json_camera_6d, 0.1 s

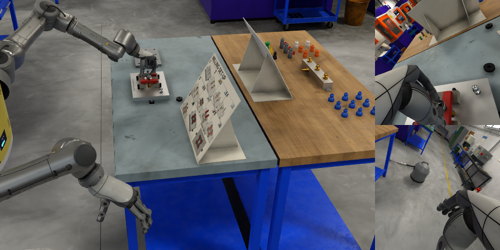R -164 242 1141, -1 84 54, 98 11 -16, 104, tips 9 -10 133, 25 112 135, 6 113 135, -11 113 131. L -185 -238 2112, 1 84 55, -77 35 -53, 4, tips 17 -36 123, 18 -64 125, 7 -48 68, -11 -46 61. Base. Camera 1035, 0 -84 -54
{"right": {"position": [-0.164, 0.242, 1.141], "rotation": [0.189, -0.534, 0.824, 0.982, 0.108, -0.156], "gripper": 0.104, "thumb": [0.009, -0.010, 0.133], "index": [0.025, 0.112, 0.135], "middle": [0.006, 0.113, 0.135], "ring": [-0.011, 0.113, 0.131]}, "left": {"position": [-0.185, -0.238, 2.112], "rotation": [0.637, 0.419, -0.647, -0.771, 0.353, -0.530], "gripper": 0.004, "thumb": [0.017, -0.036, 0.123], "index": [0.018, -0.064, 0.125], "middle": [0.007, -0.048, 0.068], "ring": [-0.011, -0.046, 0.061]}, "base": [0.000, 0.000, 0.000]}

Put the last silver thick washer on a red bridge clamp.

{"right": {"position": [-0.164, 0.242, 1.141], "rotation": [0.189, -0.534, 0.824, 0.982, 0.107, -0.156], "gripper": 0.104, "thumb": [0.009, -0.010, 0.133], "index": [0.025, 0.112, 0.135], "middle": [0.007, 0.113, 0.135], "ring": [-0.011, 0.113, 0.131]}, "left": {"position": [-0.186, -0.235, 2.114], "rotation": [0.637, 0.419, -0.647, -0.771, 0.353, -0.530], "gripper": 0.000, "thumb": [0.017, -0.042, 0.121], "index": [0.019, -0.058, 0.122], "middle": [0.007, -0.048, 0.068], "ring": [-0.011, -0.046, 0.061]}, "base": [0.000, 0.000, 0.000]}
